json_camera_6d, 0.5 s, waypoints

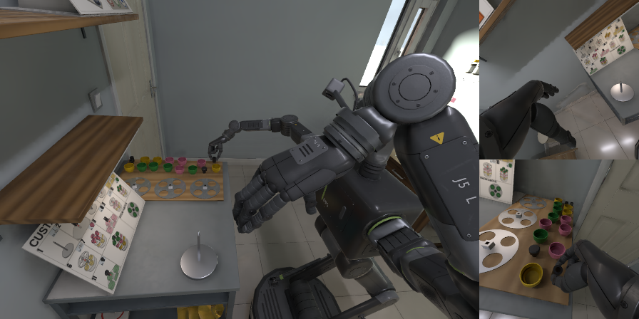R -149 -8 1281, -11 98 17, -99 -11 0, 7, tips 15 31 124, 15 62 126, 6 44 69, -10 40 61, -21 40 55. L 59 81 345, -9 83 56, 98 -2 18, 96, tips 15 12 123, 21 -106 124, 4 -106 125, -13 -107 122, -28 -104 102. Base. Camera 783, 9 -82 -56
{"right": {"position": [-0.149, -0.008, 1.281], "rotation": [-0.024, 0.170, -0.985, -0.993, -0.114, 0.004], "gripper": 0.007, "thumb": [0.015, 0.031, 0.124], "index": [0.015, 0.062, 0.126], "middle": [0.006, 0.044, 0.069], "ring": [-0.010, 0.040, 0.061], "little": [-0.021, 0.040, 0.055]}, "left": {"position": [0.059, 0.081, 0.345], "rotation": [-0.161, -0.563, 0.810, 0.983, -0.019, 0.182], "gripper": 0.096, "thumb": [0.015, 0.012, 0.123], "index": [0.021, -0.106, 0.124], "middle": [0.004, -0.106, 0.125], "ring": [-0.013, -0.107, 0.122], "little": [-0.028, -0.104, 0.102]}, "base": [0.000, 0.000, 0.000]}

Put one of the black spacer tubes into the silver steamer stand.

{"right": {"position": [-0.144, 0.000, 1.167], "rotation": [-0.018, 0.168, -0.986, -0.994, -0.105, 0.001], "gripper": 0.000, "thumb": [0.016, 0.040, 0.122], "index": [0.017, 0.053, 0.122], "middle": [0.006, 0.044, 0.064], "ring": [-0.010, 0.041, 0.057], "little": [-0.021, 0.041, 0.052]}, "left": {"position": [0.060, 0.081, 0.345], "rotation": [-0.161, -0.564, 0.810, 0.983, -0.019, 0.182], "gripper": 0.096, "thumb": [0.015, 0.012, 0.123], "index": [0.021, -0.106, 0.124], "middle": [0.004, -0.106, 0.125], "ring": [-0.013, -0.107, 0.122], "little": [-0.028, -0.104, 0.102]}, "base": [0.000, 0.000, 0.000]}
